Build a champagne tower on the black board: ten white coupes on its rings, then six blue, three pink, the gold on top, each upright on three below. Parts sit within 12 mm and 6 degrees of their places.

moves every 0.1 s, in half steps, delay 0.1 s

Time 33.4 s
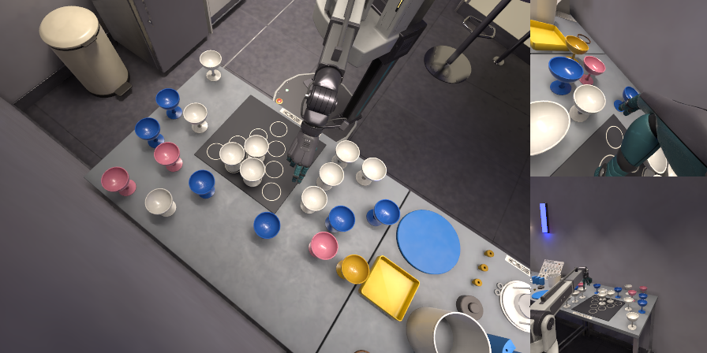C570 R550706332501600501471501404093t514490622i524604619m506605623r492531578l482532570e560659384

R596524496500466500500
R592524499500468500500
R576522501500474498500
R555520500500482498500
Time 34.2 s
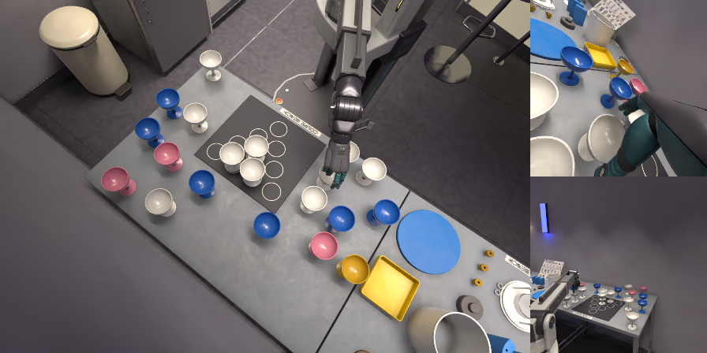C570 R574713332500600501498501400093t515490622i524604619m506605623r492531578l482532570e574665385

hold
hold
hold
R496500501
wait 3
R495512497
R493524496t500502500i500499501m500498500
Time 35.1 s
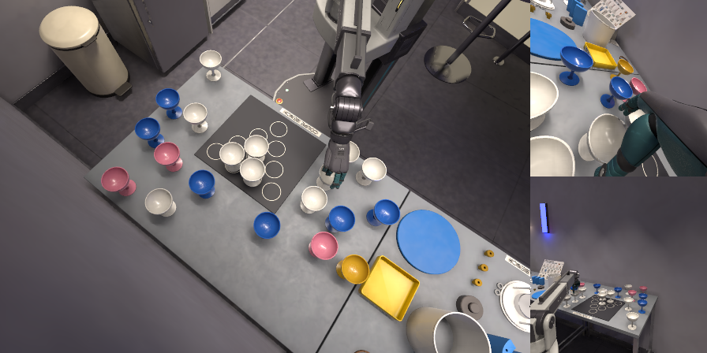C570 R573714332500600501498501400093t515490622i524604619m506605623r492531578l482532570e574666384

R493530496t501504501
R496528499t501508501i500497501m500496500r500499496l501500497
R496520501t500502500m500498500r499500500l501501501
R497510503t500503499i500495501m500496499r500500501
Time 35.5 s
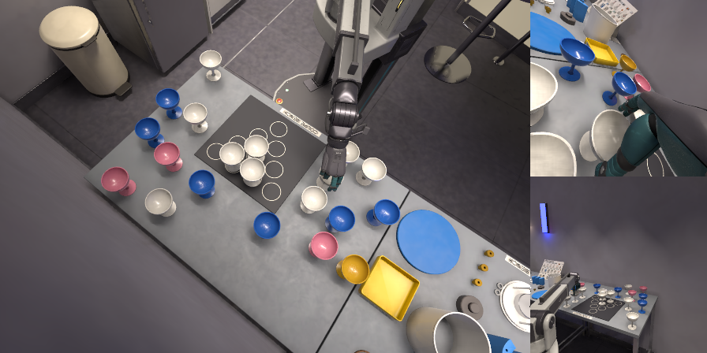C570 R573720331500600501498501400090t515496623i524601620m506602623r491531576l482532569e573671384

Rt500505499i500493502m500493500
Rt500509500i500492502m500491500l500500501
Rt499500500i500504499m500494500
Rt500501500i500502500m501500500
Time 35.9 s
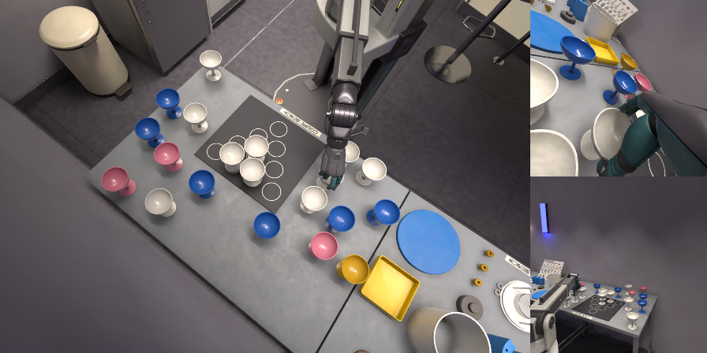C570 R573720331500600501498501400084t515498622i524599620m506595623r492531579l482532571e573671384

R498498500t500506500i500498500m500499500r500500498l501500499
R498492500t501512500i500495501m500496500r500499496l501499496
R495482503t500510501m500494500l502499496
R486468511500504500500t500513500i500492502m500490500r500499496l502499496
R474458520500506500500r500499496l502500496
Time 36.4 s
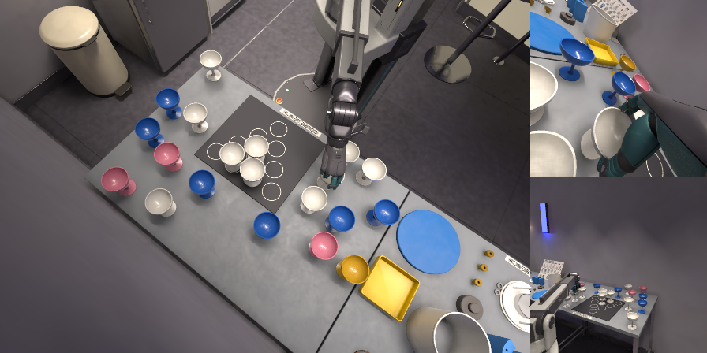C570 R572717332500600501497501400081t515500622i524597621m506595623r492530575l483531566e573668385

R453454536500510500500i499493502r500499496l501499496
R433454548500512498500m500492500r500499496l501499496
R417464550500514498500r500499496l500499496
R407474542500514498500r500499496
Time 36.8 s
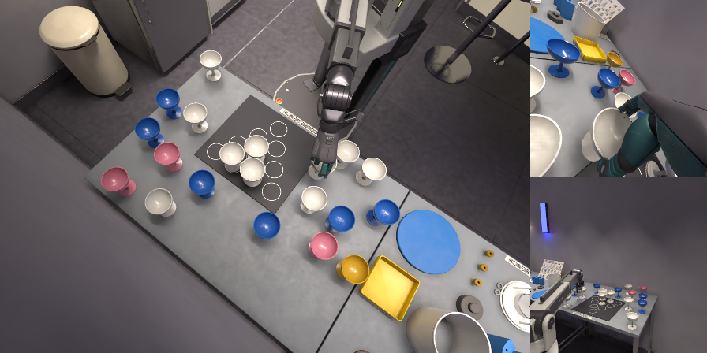C570 R559708341501600500488500401081t515500622i524597621m506594623r492529570l484530561e564661393

R402486529500514500500r500499496l500500498
R399490515500514500500r500499496l500501498
R396498501500514500500
R398506493500512500500
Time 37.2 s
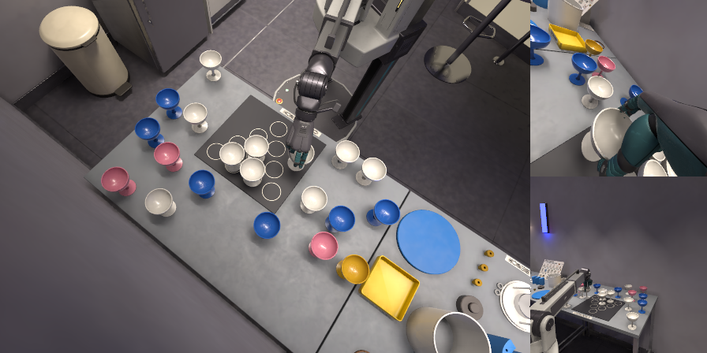C570 R538706345502600499478500402081t515500622i524597621m506594623r492528566l483531557e548659396

R417518488500510500500r500501497
R442526489498508500500
R470522495
R488512501500502500500
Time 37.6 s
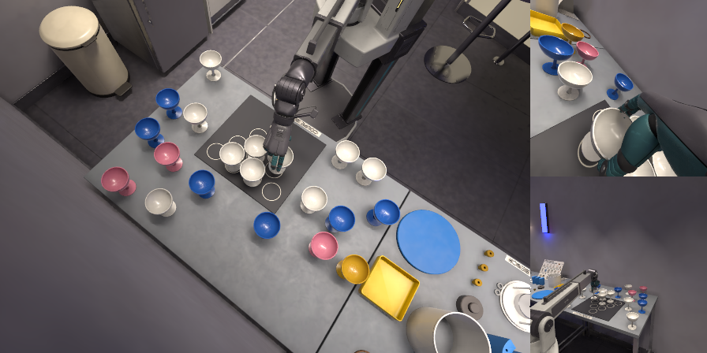C570 R525710342502600499473499404081t515500622i524597621m506594623r492529564l483531557e538663394

hold
R498502500
hold
hold
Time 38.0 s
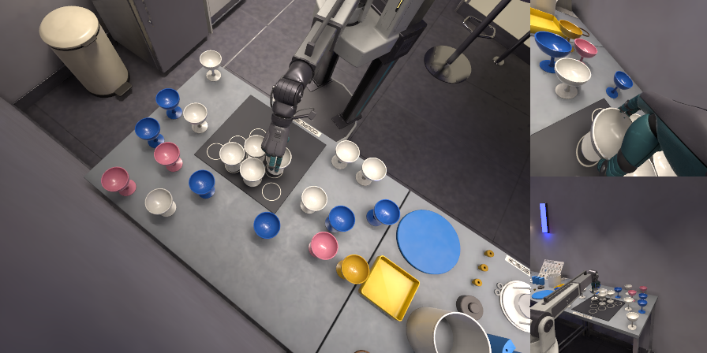C570 R525711342502600499472500404081t515500622i524597621m506594623r492529564l483531557e538663393

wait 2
R499510502500500498500
R499522502499500496500
R498530500
R498530499t501510500i499496501m500494500
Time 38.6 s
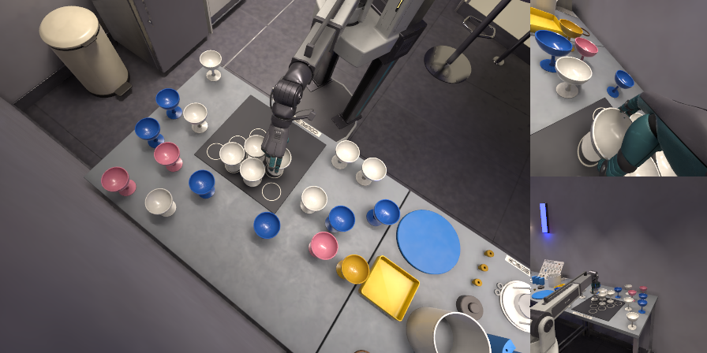C570 R525714343504600499472500404081t515500622i524597621m506594623r492529564l483531557e538667394

R498522500t500503500i500499500m500498500r500500499
R498512500t500499500i500501500m500501500r500500499
R498504500r499500500
Rt500499500m500501500r499500500
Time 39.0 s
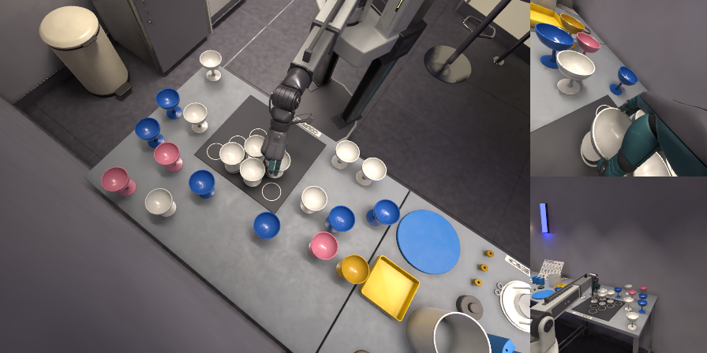C570 R525718342504600499472500404083t515499622i524599621m506596623r493529564l483531557e538670393

R499500502t500499500i500501500m500501500r500500499
Rt500497500i500503499m500503500r500500499
Rt500493500i500506498m500507500r500500503l500500503
Rt500495500r500501507l500500505
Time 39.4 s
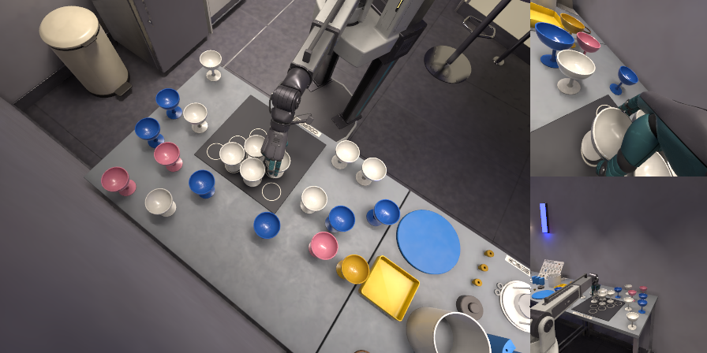C570 R525718342504600499472500404091t515495622i524602620m506599623r492528566l483531558e538670394

Ri500501500r499501505l500501509
R498494500r499500503l500501506
R500484500i500498501r499502506l499501505
R506470499t500498500i500501500m500502500l499501504
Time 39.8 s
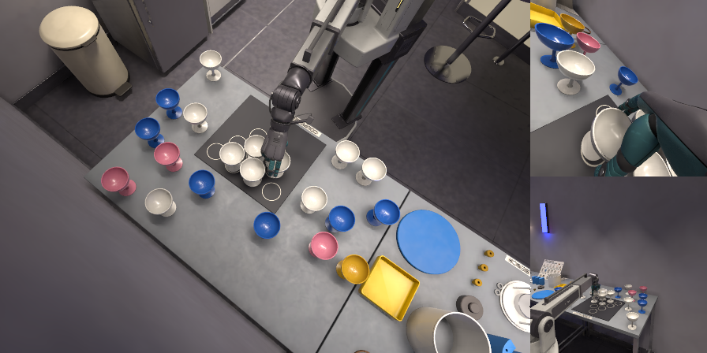C570 R525718342504600499472500404093t515492622i524603619m506603623r492529572l482531564e538669394

R516458496i500501500r500501503l500501502
R534452488r500501502l501501504
R558456476500500502500
R573468463l500500502
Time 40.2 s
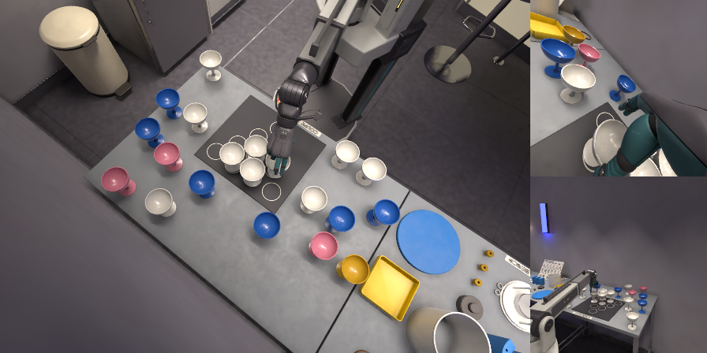C570 R533708339503600499472500404093t515490622i524604619m506605623r491532578l482532569e545661391

R579482451500500502500l500500501
R572496440500500502500l500500501
R562506430
R549512421500500502500
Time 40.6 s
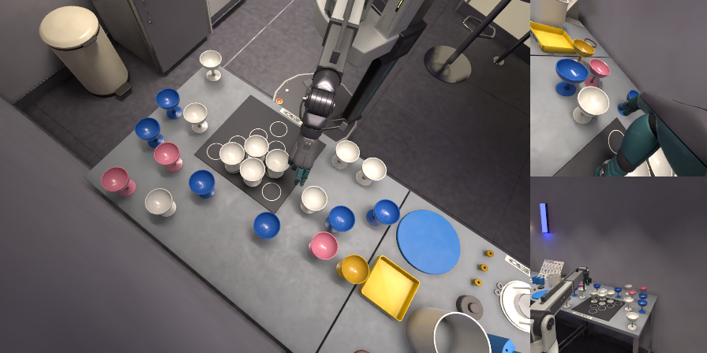C570 R549706327502600500472500404093t515490622i524604619m506605623r491532578l482532570e558659379

R540516417
R531518423
R517520441499500502500
R507518461
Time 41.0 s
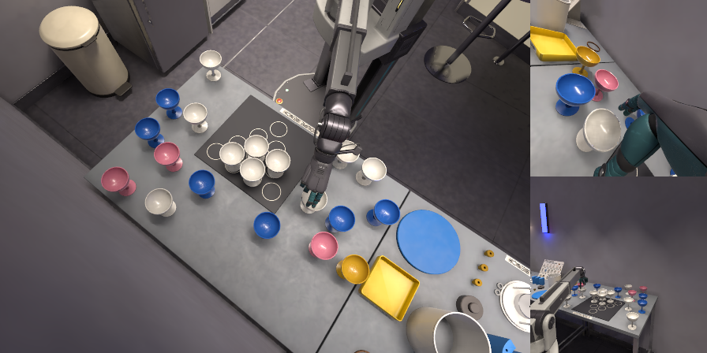C570 R556710311500600500472500404093t515490622i524604619m506605623r491532578l482532570e565662363

R502514481
hold
hold
hold
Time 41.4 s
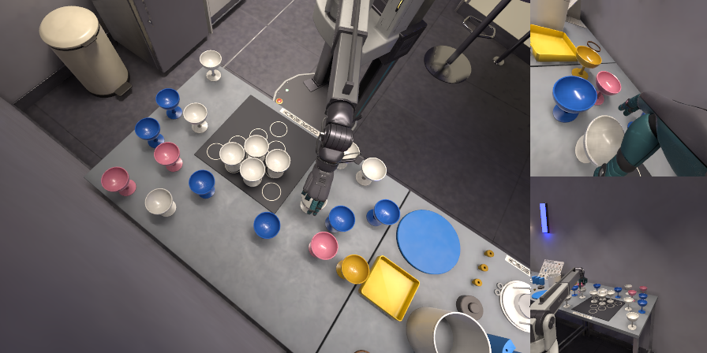C570 R556712308499600500472500404093t515490622i524604619m506605623r491532578l482532570e565664361

hold
R499514502
R501526504t500502500i500498501m500498500
R501534504t500504501r500499499
R499534502t500508502i500497501m500496501r500499496l501499497
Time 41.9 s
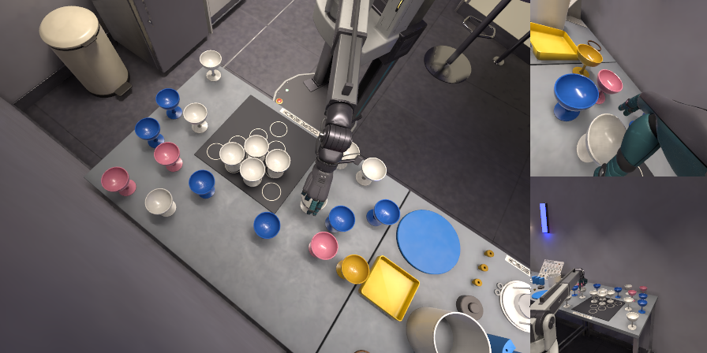C570 R557716309499600500472500404093t515491622i524603619m506604623r491532578l482532570e566668362

R498524500t500502500m500498500r500499500l500500501
R498510500t500504499i500496501m500495500r500500501
Rt500505499i500493502m500493500
Rt500509499i500491502m500490499
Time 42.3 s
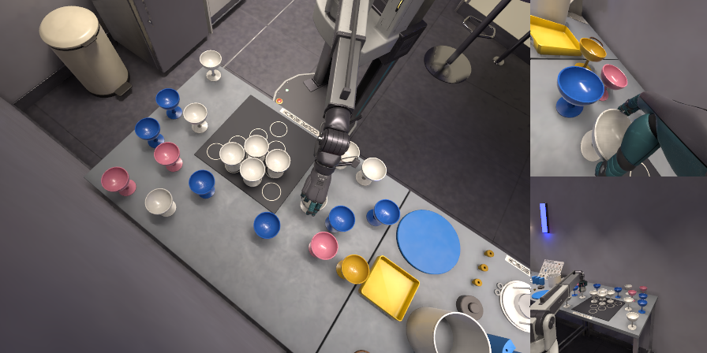C570 R557720309499600500472500404087t515497622i524599621m506599623r491531578l482532570e566671362

R498500500t500499500i500503499m500496500
Rt500501500i499501500m500501500r500500499
Rt500506501i499498501m500499501r500500498l501500499
R499494502t500512500i500495501m500495500r500499496l502499496
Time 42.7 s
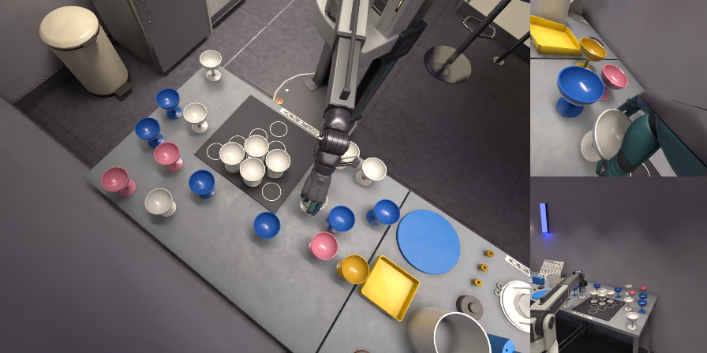C570 R557720309499600500472500404084t515498622i524599621m506596623r491531578l482532570e566671362

R497488503t500510501i500495501r500499496
R492476502500508498500r500499496l502499496
R484462504500516498500r500499496l502499496
R467454510500524498500r500499496l501499496
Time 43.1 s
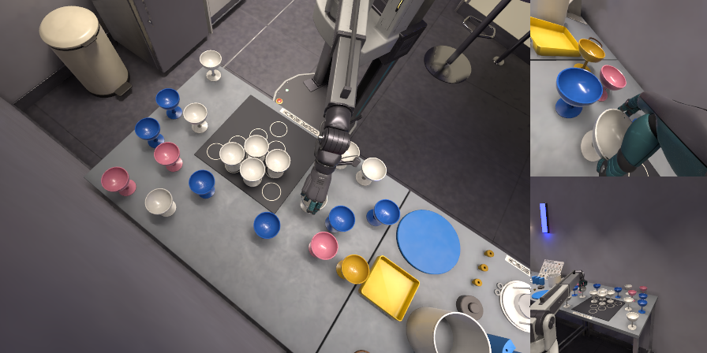C570 R556717309500600500469500405082t515499622i524597621m506595623r492530574l483531565e566667362

R449456518500530500500r500499496l501499496
R435468521498532500500r500499496
R429482522498532500500r500499496l501500498
R427492523500532498500r500499496l500501498
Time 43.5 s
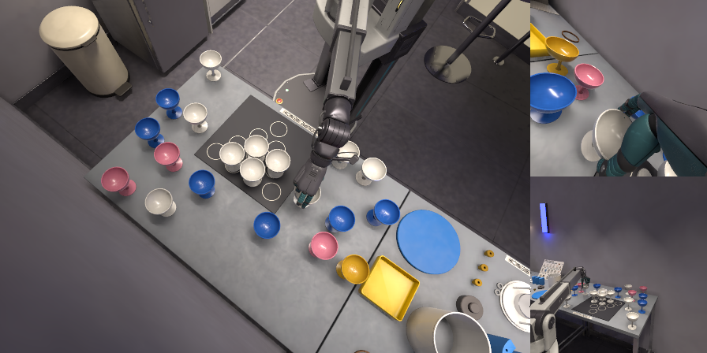C570 R545709313501600498449499414082t515499622i524597621m506595623r492529570l484529561e560661364

R425494523500532498500
R425498521500532500500r500500496l500501499
R429502521498530500500
R440508518498526500500r500500497l500501499
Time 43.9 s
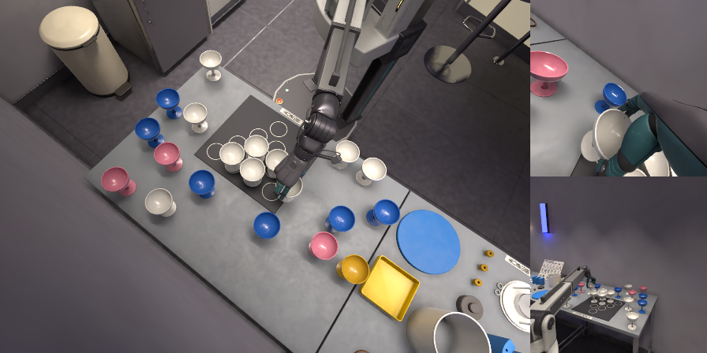C570 R530708317501600498430499428082t515499622i524597621m506595623r492528567l483530558e552661365

R457512516500518500500
R476510510500510502500r500500497
R489506505
hold
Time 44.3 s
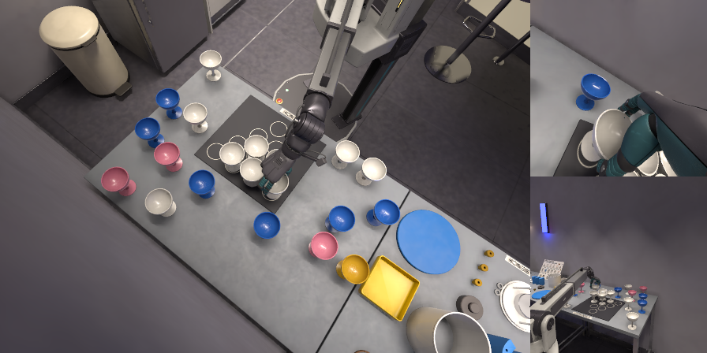C570 R522711320501600497422499437082t515499622i524597621m506595623r492528565l483531557e549663366

R498500500
R498500500
hold
R498500500
R500510500504500499500
R500522498506500501500
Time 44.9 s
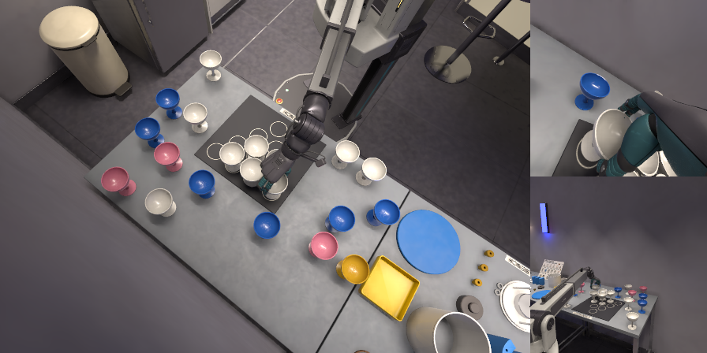C570 R522711319500600497422498437082t515499622i524597621m506595623r492528564l483531557e549664365

R497530497
R498530499502500500500t500507500i499498500m501497500
R498522500t500502500i500499500m500499500r500500499
R498512500t500499500i500501500m500501500r499500500
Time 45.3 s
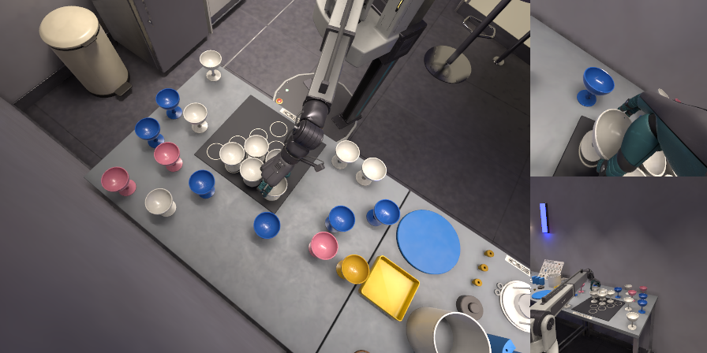C570 R522717319500600500422500437082t515499622i524597621m506595623r492528564l483531557e549669363

Rr499500500
R499500502t500499500i500501500m500501500r500500499
Rt500499500m500501500r501500500
Rt500497500i500502499m500503500
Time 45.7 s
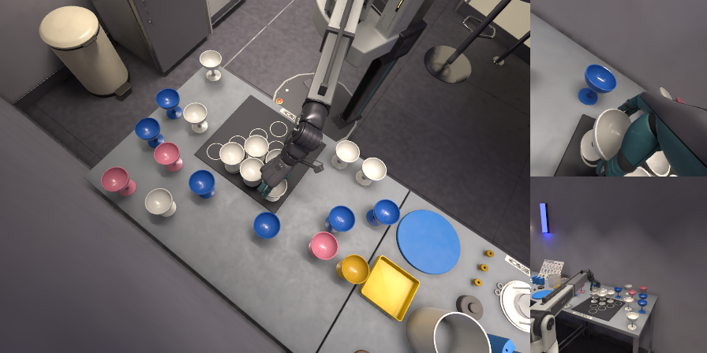C570 R522718319500600500422500437085t515497622i524599621m506596623r492528565l483531557e549669363

Rt500494500i500505498m500506500r500500503l500499504
Rt500494500i500505498m500506500r499501506l500500504
R498498500t500497500i500503499l500501509
R498490500i500499501r499503506l500500505
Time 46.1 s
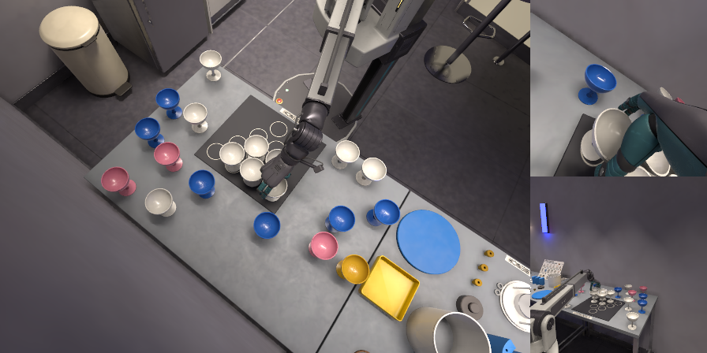C570 R522718319500600500422500437093t515491622i524604619m506602623r492529569l483531560e549669363

R500478502t500499500i499500500m500503500r500502505l500500506
R507458503r500501503l500500505
R517442504r500501503
R535428508r500500502
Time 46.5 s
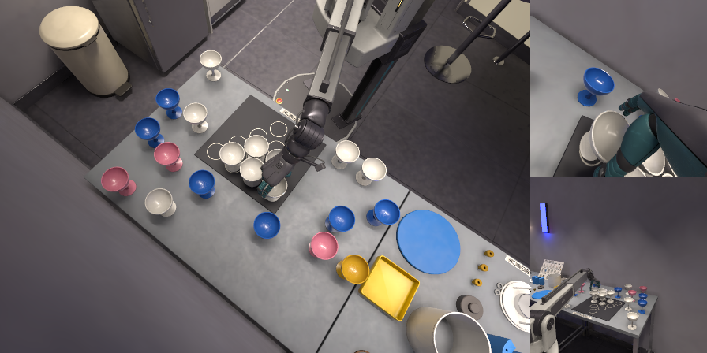C570 R523712319500600500422500437093t515490622i523604619m506605623r492531576l482531568e550662364

R555422514i501499500l500501502
R575438515r500500501
R588460517
R597480519l500501501
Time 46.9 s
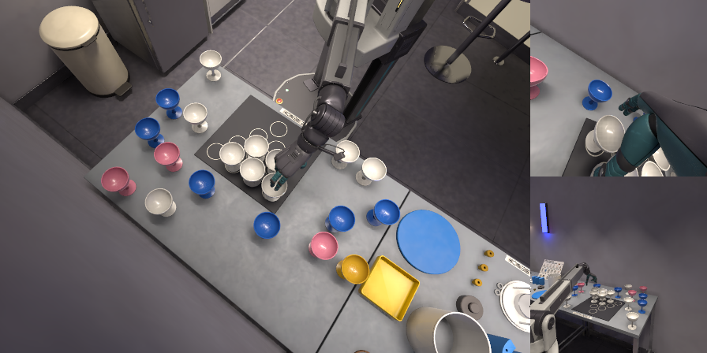C570 R537698322500600500422500437093t515490622i524603619m506605623r492531578l482532569e564651367

R600494524l500501501
R600504526
R600512524
R599518520
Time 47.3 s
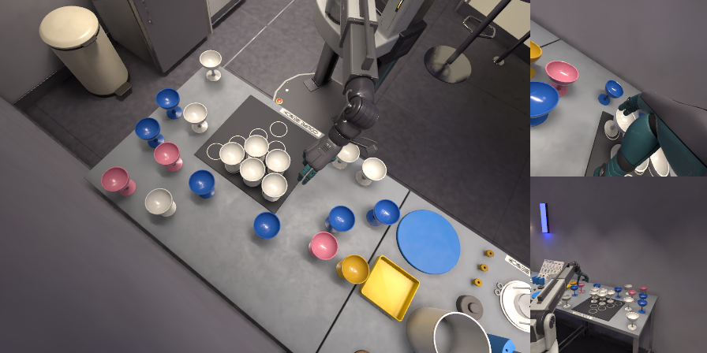C570 R559697327500600500422500437093t515490622i524603619m506605623r492532578l482532570e583652373

R597520519
R595522519
R593522522
R596524523
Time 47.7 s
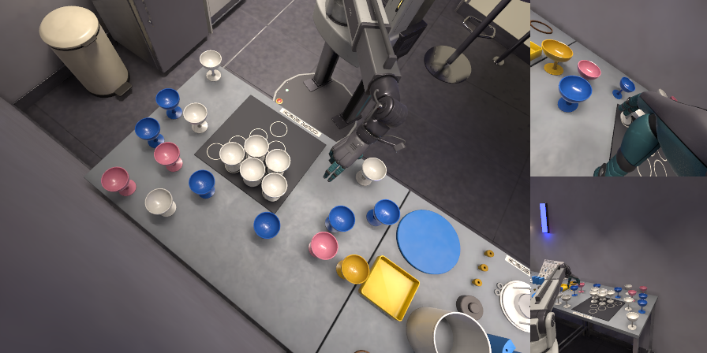C570 R580702331500600500422500437093t515490622i524603619m506605623r492532578l482532570e601656377

R598524523
R597526521
R593528520
R575528515
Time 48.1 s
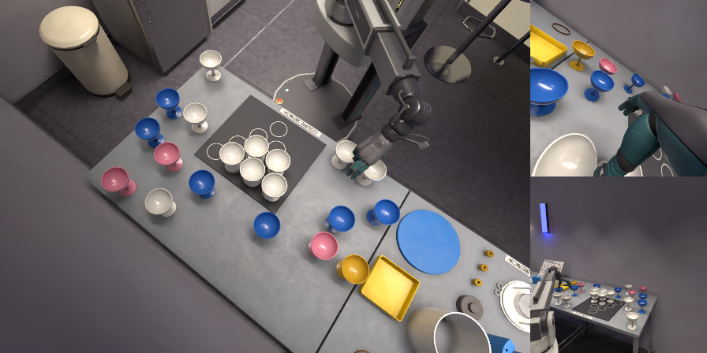C570 R599707335500600500422500437093t515490622i524603619m506605623r492532578l482532570e615660381

R554524510
R530516505
R511510504
hold
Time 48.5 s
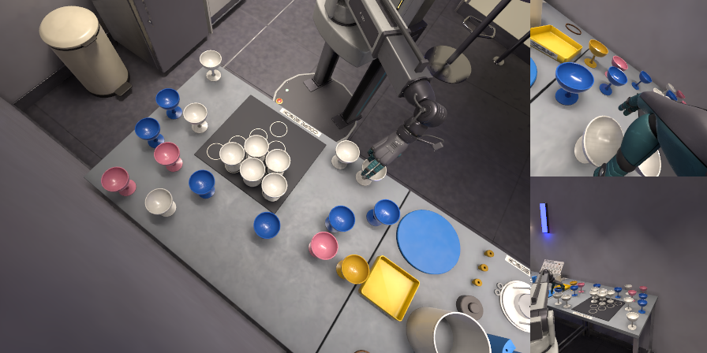C570 R612712338500600500422500437093t515490622i524603619m506605623r492532578l482532570e626664383

R498502500
R498500500
hold
R496500501
R496512499
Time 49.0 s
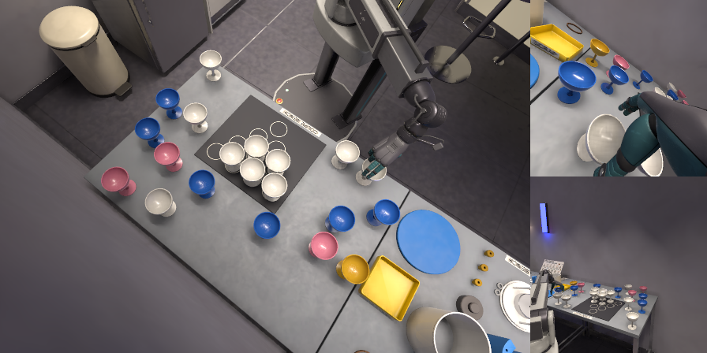C570 R612713338500600500422500437093t515490622i524603619m506605623r492532578l482532570e626665383

R494524499t500502500i500499501m500498500
R496530499t500504501r500500499
R496530501t500508501i499497501m500496500r500499496l501499497
R498522500t500502500i500498501m500498500r500500499l500500501
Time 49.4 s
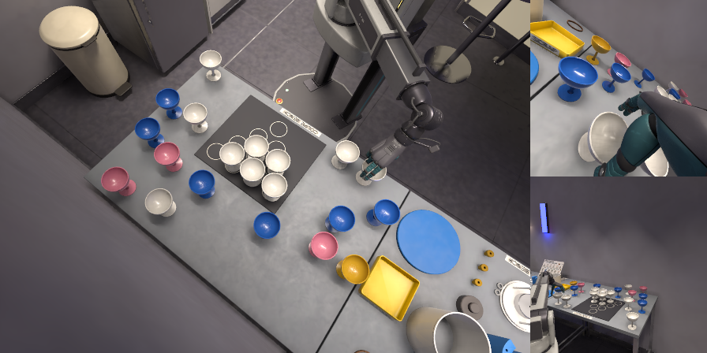C570 R612718338500600500422500437093t515492623i524602619m506604623r492532578l482532570e625670383

R499510502t500503499i500496501m500495500
R498502500t500505499i500494502m500493500
R496500501t500509499i500491502m500490500
Rt500499500i500503499m500495500
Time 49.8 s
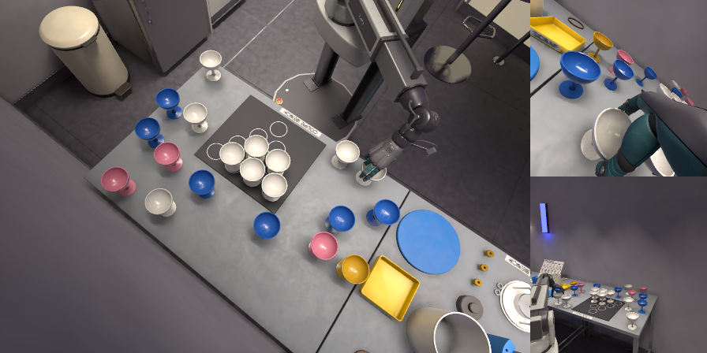C570 R612720338500600500422500437084t515498622i524598621m506597623r492532578l482532570e625671383

Rt500501500i500501500m501500500
R498498500t500507501i499498501m500498500r500499498l501500499
R498492500t500512500i500495501m500496500r500499496l502499496
R498482500t500511501m500495500
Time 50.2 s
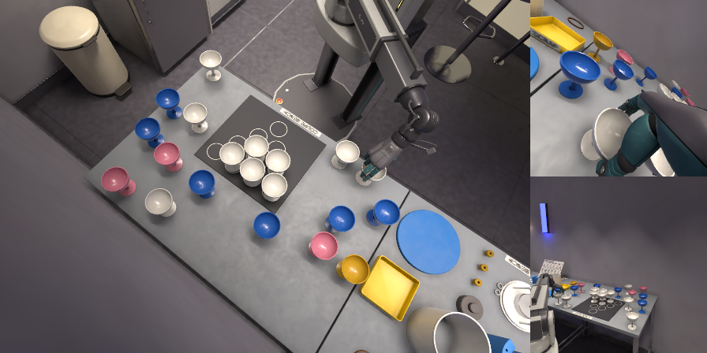C570 R612720338500600500422500437083t516499622i524599621m506596623r492531577l482532570e625671383

R496462501500506500500r500499496l502499496
R496442501500514500500m500494500r500499496l501499496
R494420501500520500500r500499496l501499496
R492404502500526500500r500499496l501499496
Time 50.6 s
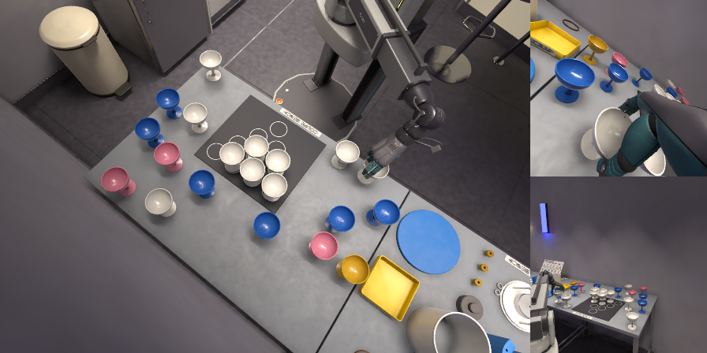C570 R612711338500600500418500442082t515499622i524598621m506595623r492530573l483530564e627661381

R485398506500528500500m500495500r500499496l501500497
R473400508500528500500r500499496l501500497
R454406515500528500500r500499496
R439416522500526500500i499497501r500499496l500501498
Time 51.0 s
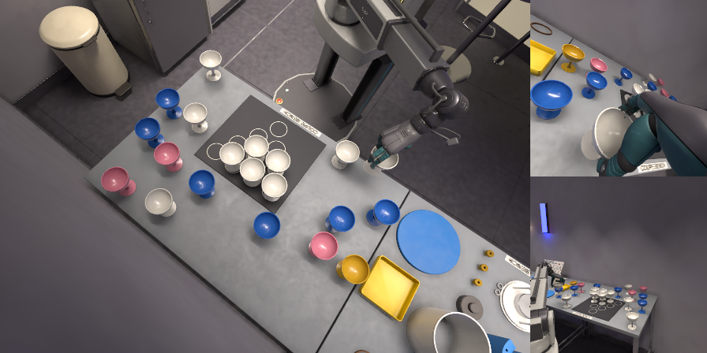C570 R608690339500600499408500460082t515499622i524598621m506595623r492529568l484530559e625643378

R422438528500526500500
R409464531500528500500r500500497l500501499
R400490531500528500500
R399510532500528500500
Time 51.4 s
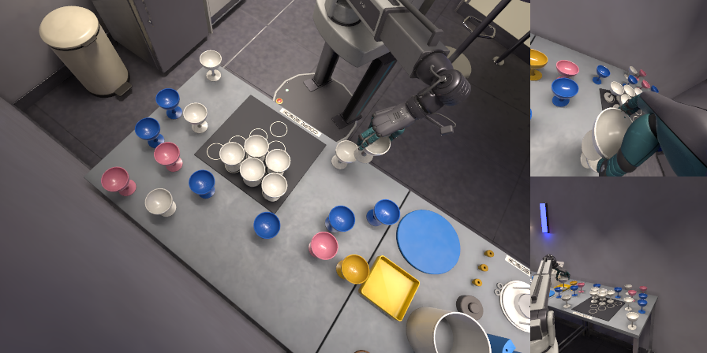C570 R591679345501600499402500479082t515499622i524598621m506595623r492528565l483531557e612636379

R399528532500528502500i500496501r499501498
R400538531500528502500
R404544530500526502500
R406546530500526500500
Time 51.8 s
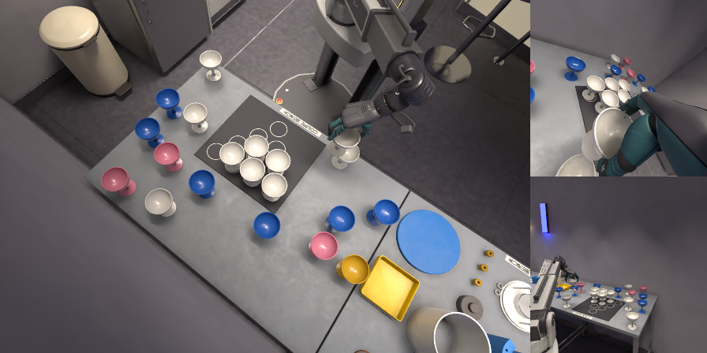C570 R573684351500600499400500497082t515499622i524598621m506595623r492529564l483531557e599640381

R409550531500528500500
R409550531500528502500
R408550529500528502500
R406548528499526502500
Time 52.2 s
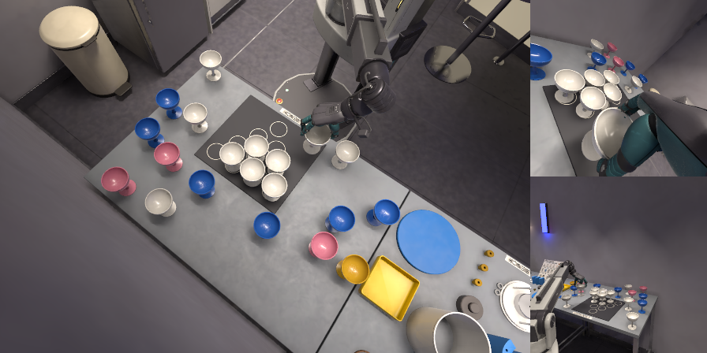C570 R553694357500600498402500517082t515499622i524598621m506595623r492529564l483531557e584649382

R406550528500526502500
R410550529500526500500
R428544525500522500500
R447534520500516502500
